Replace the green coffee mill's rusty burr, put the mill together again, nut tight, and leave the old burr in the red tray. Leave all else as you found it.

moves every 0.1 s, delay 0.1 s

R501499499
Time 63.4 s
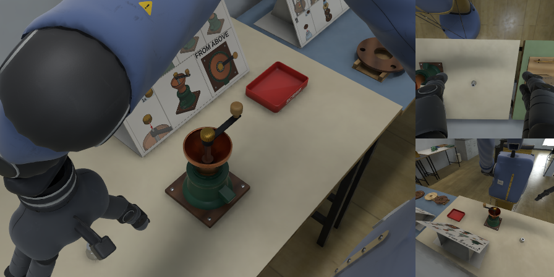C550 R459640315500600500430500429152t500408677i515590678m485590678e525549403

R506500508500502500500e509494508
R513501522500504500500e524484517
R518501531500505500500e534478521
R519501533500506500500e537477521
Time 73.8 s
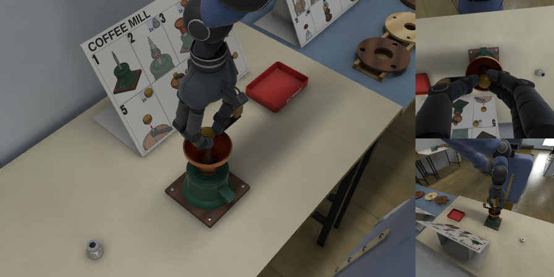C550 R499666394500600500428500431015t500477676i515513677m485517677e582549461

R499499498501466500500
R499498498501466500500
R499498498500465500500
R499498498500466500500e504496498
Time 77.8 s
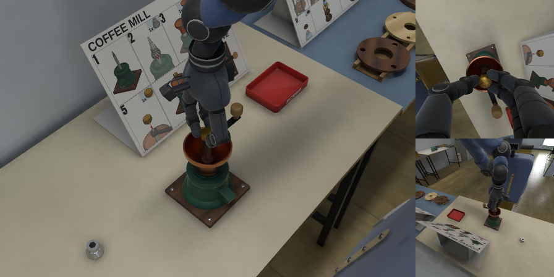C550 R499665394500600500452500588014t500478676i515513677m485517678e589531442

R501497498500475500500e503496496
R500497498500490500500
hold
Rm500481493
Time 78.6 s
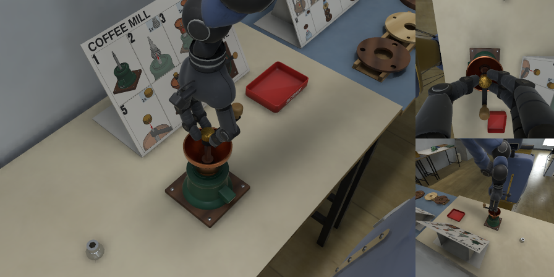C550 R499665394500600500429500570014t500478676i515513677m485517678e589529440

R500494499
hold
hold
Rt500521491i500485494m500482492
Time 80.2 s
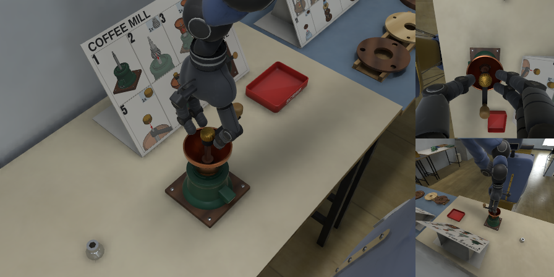C550 R499665394500600500429500571040t500468677i515531678m485531678e590529441

R500499499500537500500e498506507
R500499498500545500500
R500498498500546500500
R500498498500548500500e498507509
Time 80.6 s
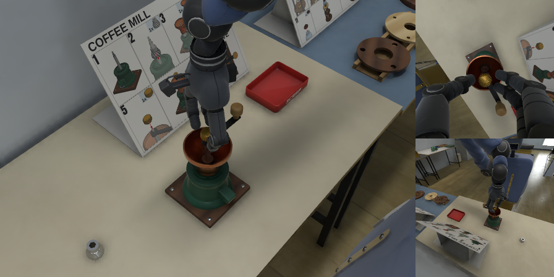C550 R499665394500600500477500597040t500468677i515531678m485531678e589531443

R500499499500547500500
R500499498500546500500e497507508
R500500498500546500500
R500500498500546500500e496508508
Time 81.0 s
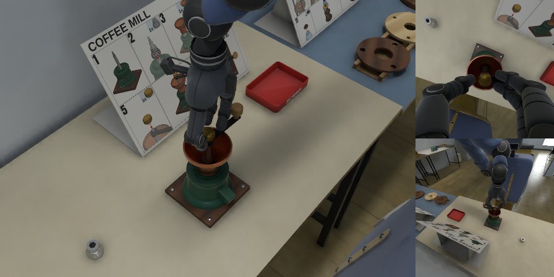C550 R499665394500600500547500588040t500468677i515531678m485531678e588534447

R500500499500547500500
R499499499500547500500e497508507
R500499499500547500500
R500499498500547500500e496507507
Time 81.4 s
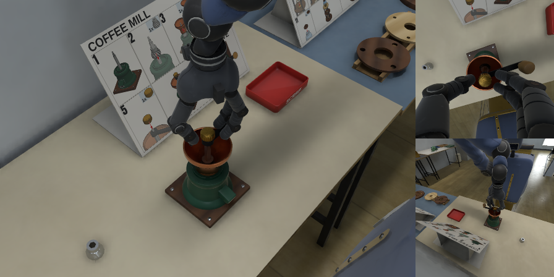C550 R499665394500600500594501535040t500468677i515531678m485531678e587537450

R500499498500546500500
R500499498500547499500
R500499499500546499500e497508506
R500499499500547500500
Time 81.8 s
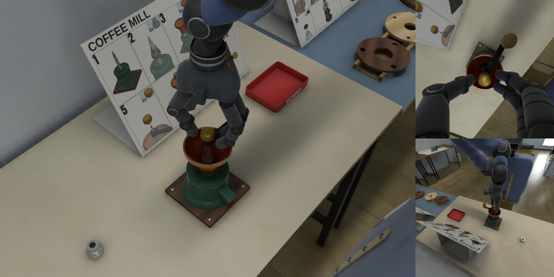C550 R499665394500600499594500465040t500468677i515531678m485531678e586541454

R500499498501547500500e497507507
R500499498500547500500e496506506
R499499498500546500500
R500500498500546500500e497508507
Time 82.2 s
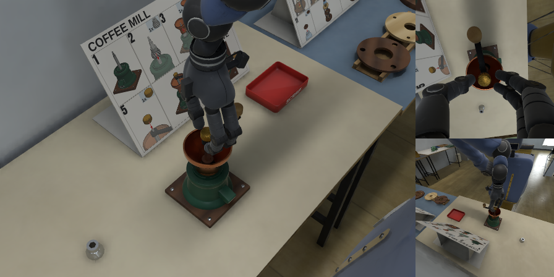C550 R499665394499600500547500412040t500468677i515531678m485531678e584543456

R500500498500547500500
R500499499500547500500e498507506
R500499499500546500500
R501499498500547500500e498508507
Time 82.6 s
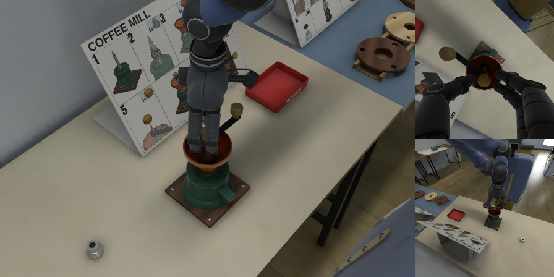C550 R499665394499600500478500402040t500468677i515531678m485531678e583546459

R500500499500547500500
R500499499500546500500e498507506
R500499499500547500500
R500499498500547500500e498507506
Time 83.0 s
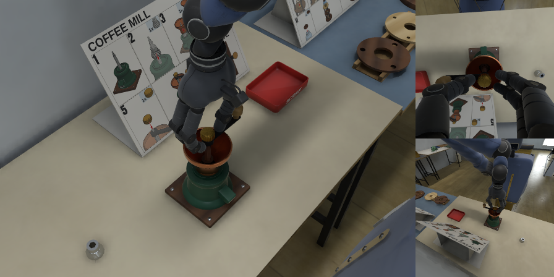C550 R499665394500600500420500441040t500468677i515531678m485531678e582549461

R500499498500547500500
R500499498500546500500e499507506
R501499498500537500500
R501499499500517500500
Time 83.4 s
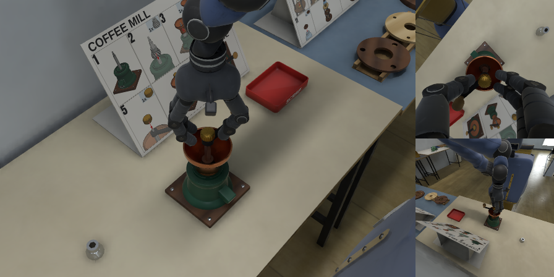C550 R499665394500600500400500507040t500468677i515531678m485531678e581552463

hold
hold
hold
Rt500505500i500496500m500495500
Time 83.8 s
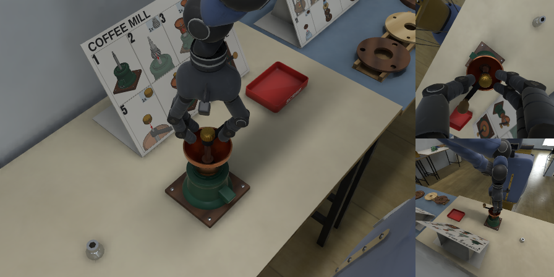C550 R499665394500600500401500515040t500468677i515531678m485531678e581552463

R500499498
Rt500505500i500496500m500495500
Rt500505500i500496500m500495500
Rt500505500i500496500m500495500
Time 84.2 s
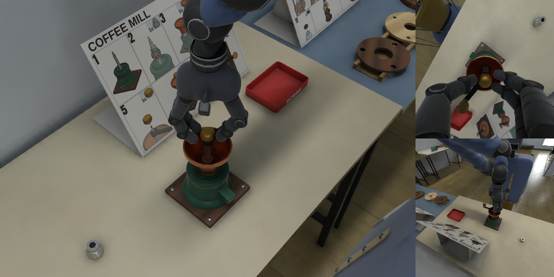C550 R499665394500600500401500515030t500474677i515527678m485526678e580552463

Rt500505500i500496500m500495500
Rt500500499i500496501m500495500
Rt500499500i500496501m500495500
Ri500495500m500498500
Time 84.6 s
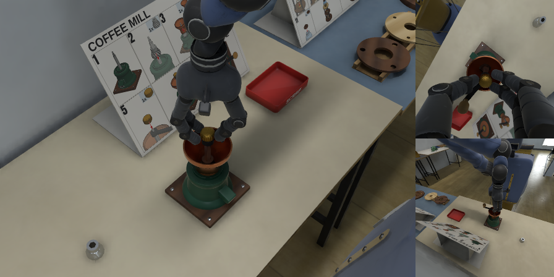C550 R499665394500600500401500515023t500476677i515522678m485520678e581552463

Ri500494500m500500499
Ri500494500
Ri500495500
Rt500505498i500497498m500497499
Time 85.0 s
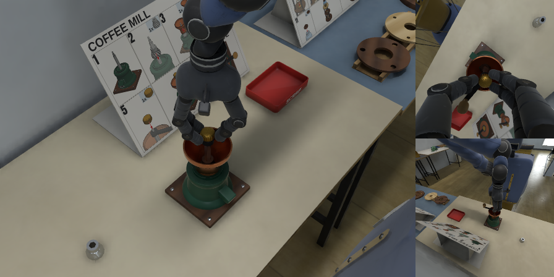C550 R499665394500600500401500515021t500475677i515517679m485520678e580552463

Rt500512496i500492496m500491497
Rt500514495i500490496m500489497
Rt500515494i500488495m500488496
Rt500516494i500487495
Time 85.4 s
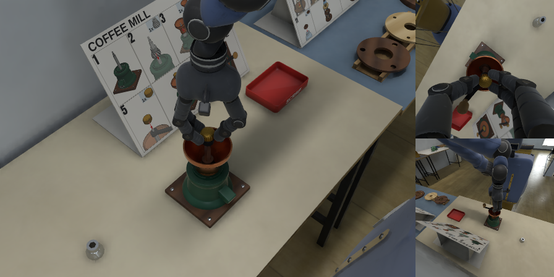C550 R499665394500600500401500515017t500478676i515516678m485518677e580552463

Rm500488496
hold
hold
R500498499500484500500
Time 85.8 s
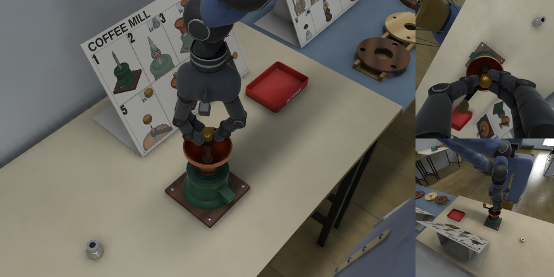C550 R499665394500600500401500515016t500478676i515515678m485518677e580552463

R500498499500468500500e503496498
R500498498500463500500t500517493i500487495m500487495
R500498498500463500500t500519492i500485494m500486494e503496497
R500498499500463500500t500522491i500484494m500484494
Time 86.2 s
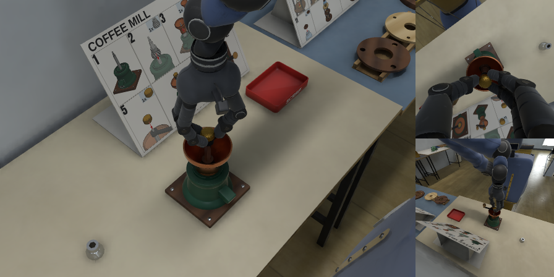C550 R499665394500600500403500477016t500478676i515515678m485518677e581551463

R500498498500463500500t500523490i500483493m500483493
R499498498500463500500e503495496
R499498498501462500500i500484493
R499498498501462500500
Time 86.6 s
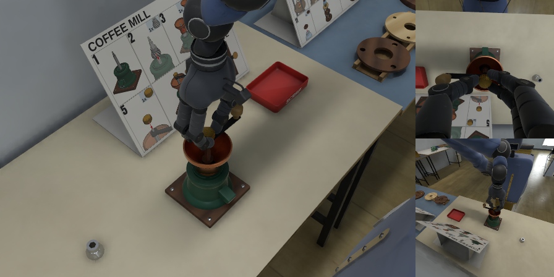C550 R500665394500600500436500423015t500478676i515514677m485517677e582549461

R499497498500463500500e503496497
R499497498500463500500
R499497498500463500500e504495496
R499497498500463500500
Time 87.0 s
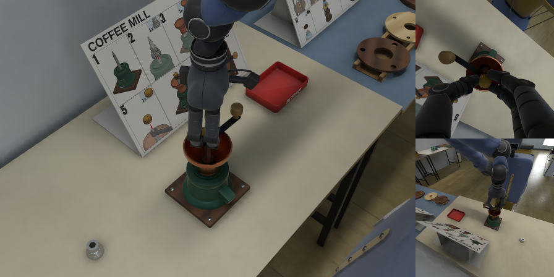C550 R500665394500600500488500401015t500478676i515514677m485517677e583547459

R499497498500462500500
R499497498500462500500e503494496
R500497497500463500500
R500497497501463501500
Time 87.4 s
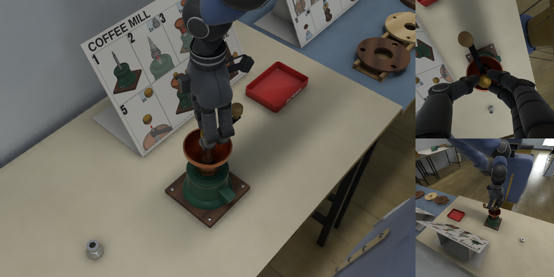C550 R500665394500600500544500410015t500478676i515514677m485517677e584544457

R500497497500463500500e504495496
R500497497500462500500
R500497497500465500500
R500497497500478500500
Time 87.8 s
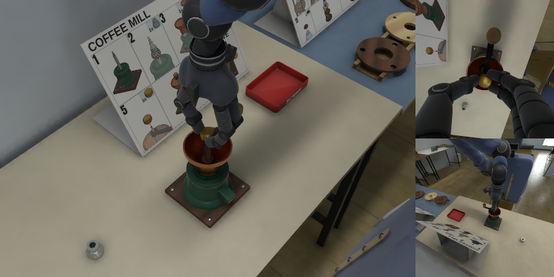C550 R499665394500600500585500448015t500478676i515514677m485517677e585542455

hold
hold
hold
R500497497500486500500e503496497
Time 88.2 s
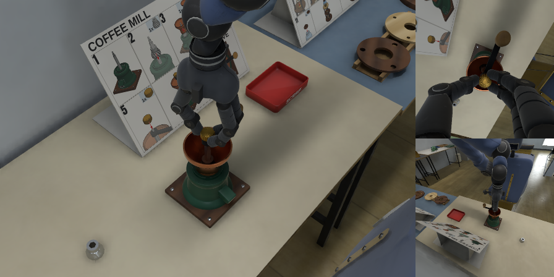C550 R499665394500600500591500459015t500478676i515514677m485517677e585542455

R500497497500471500500
R500497497500467500500
R500496497500466500500e504495496
R501496497500466500500e504493494
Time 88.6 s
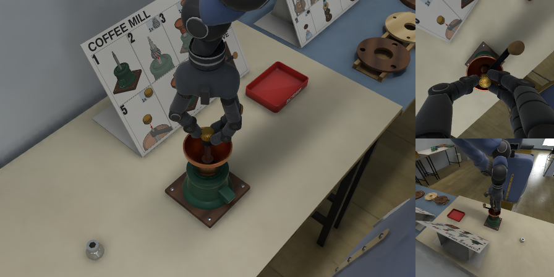C550 R499665394500600500600500498015t500478676i515514677m485517677e586540453

R501496496500466501500i500485494m500483493e504495495
R501496497500466501500e504496496
R501496497500466500500e504496496
R501496497500466500500e503496496
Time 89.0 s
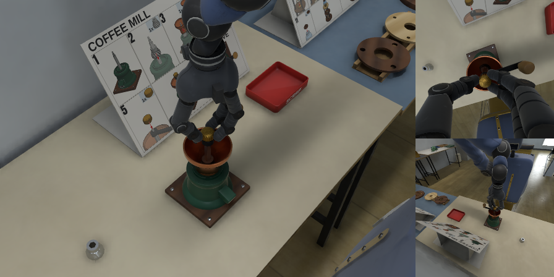C550 R499665394500600500588500548015t500478676i515514678m485517677e587537450

R501496497500466500500e503496496
R502496497500466500500e503496496
R502496497500466500500e504496496
R502496498500466500500e504496496
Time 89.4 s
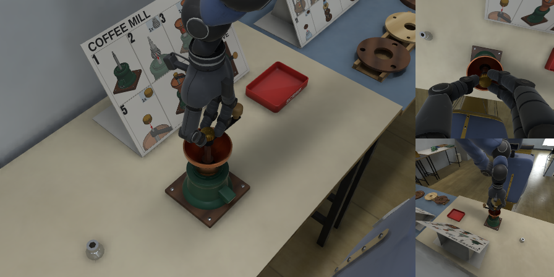C550 R499665394500600500557500582015t500478676i515515678m485517677e588535448

R502496498500467500500e504495496
R502496498500467500500e504495496
R502495498500466500500e504496495
R502495498500466500500e504496495
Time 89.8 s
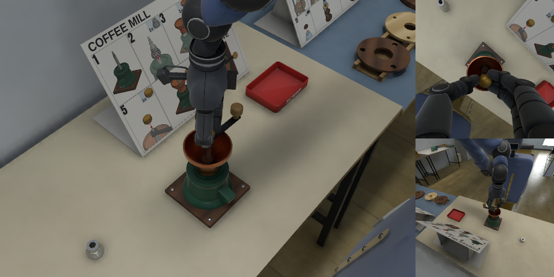C550 R499665394500600500502500600015t500478676i515515678m485517677e589533445

R502496499500466500500e504496495
R502495499500466500500e504495495
R502495499500466499500e504496495
R502495499500466499500e503496495
